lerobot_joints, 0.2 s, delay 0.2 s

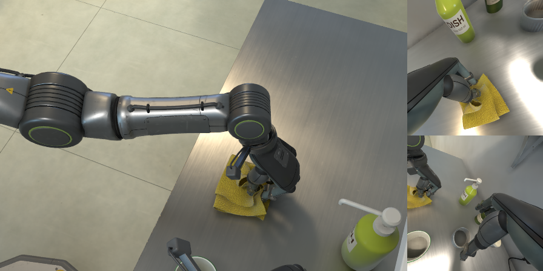R joints 35 23 119 22 -114 20, 645 -296 219, 0 0 -100, 100 0 0, 114, tips 18 -13 147, 25 124 148, 5 125 149, -15 125 145, -33 123 122. L joints 60 -10 40 10 -79 -14, 746 -60 30, -30 15 -94, -73 59 33, 0, tips 17 -49 148, 25 -64 150, 5 -62 149, -15 -59 145, -33 -62 130. Torso joints 860. Camera 526 -393 965, 16 47 -87, 93 -38 -3
{"right_j1.pos": 34.6, "right_j2.pos": 23.3, "right_j3.pos": 118.9, "right_j4.pos": 21.5, "right_j5.pos": -113.5, "right_j6.pos": 19.9, "right_grip.pos": 100, "right_thumb_x.pos": 17.7, "right_thumb_y.pos": -12.6, "right_thumb_z.pos": 147.0, "right_index_x.pos": 25.1, "right_index_y.pos": 124.1, "right_index_z.pos": 148.4, "right_middle_x.pos": 4.7, "right_middle_y.pos": 124.6, "right_middle_z.pos": 149.1, "right_ring_x.pos": -14.9, "right_ring_y.pos": 125.1, "right_ring_z.pos": 144.7, "right_little_x.pos": -33.4, "right_little_y.pos": 122.9, "right_little_z.pos": 122.4, "left_j1.pos": 59.8, "left_j2.pos": -10.4, "left_j3.pos": 39.7, "left_j4.pos": 10.4, "left_j5.pos": -78.8, "left_j6.pos": -13.6, "left_grip.pos": 0, "left_thumb_x.pos": 17.3, "left_thumb_y.pos": -48.6, "left_thumb_z.pos": 148.5, "left_index_x.pos": 25.4, "left_index_y.pos": -63.6, "left_index_z.pos": 150.5, "left_middle_x.pos": 4.6, "left_middle_y.pos": -61.7, "left_middle_z.pos": 148.8, "left_ring_x.pos": -15.2, "left_ring_y.pos": -59.3, "left_ring_z.pos": 144.9, "left_little_x.pos": -32.7, "left_little_y.pos": -61.7, "left_little_z.pos": 130.0, "t1.pos": 860.0}

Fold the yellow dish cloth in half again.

{"right_j1.pos": 34.6, "right_j2.pos": 23.3, "right_j3.pos": 118.9, "right_j4.pos": 21.5, "right_j5.pos": -113.5, "right_j6.pos": 19.9, "right_grip.pos": 100, "right_thumb_x.pos": 17.7, "right_thumb_y.pos": -12.6, "right_thumb_z.pos": 147.0, "right_index_x.pos": 25.1, "right_index_y.pos": 124.1, "right_index_z.pos": 148.4, "right_middle_x.pos": 4.7, "right_middle_y.pos": 124.6, "right_middle_z.pos": 149.1, "right_ring_x.pos": -14.9, "right_ring_y.pos": 125.1, "right_ring_z.pos": 144.7, "right_little_x.pos": -33.4, "right_little_y.pos": 122.9, "right_little_z.pos": 122.4, "left_j1.pos": 52.3, "left_j2.pos": -10.9, "left_j3.pos": 52.3, "left_j4.pos": 10.9, "left_j5.pos": -75.2, "left_j6.pos": -16.2, "left_grip.pos": 4, "left_thumb_x.pos": 18.3, "left_thumb_y.pos": -42.6, "left_thumb_z.pos": 147.9, "left_index_x.pos": 24.4, "left_index_y.pos": -68.9, "left_index_z.pos": 148.0, "left_middle_x.pos": 4.7, "left_middle_y.pos": -69.6, "left_middle_z.pos": 148.9, "left_ring_x.pos": -15.1, "left_ring_y.pos": -67.9, "left_ring_z.pos": 144.5, "left_little_x.pos": -32.7, "left_little_y.pos": -70.3, "left_little_z.pos": 130.0, "t1.pos": 860.1}
